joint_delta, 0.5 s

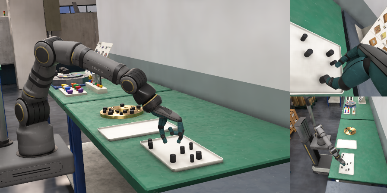R joints 68 28 18 86 8 32 -27, 422 -407 72, 0 0 -100, 84 -54 0, 17, tips 13 19 104, 13 60 105, 5 37 62. Torso joints 476. Base. Camera -62 -1412 441, 37 91 -20, 92 -38 -5

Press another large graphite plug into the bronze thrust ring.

R506514495502500482492500t500500500i500501500m501500501
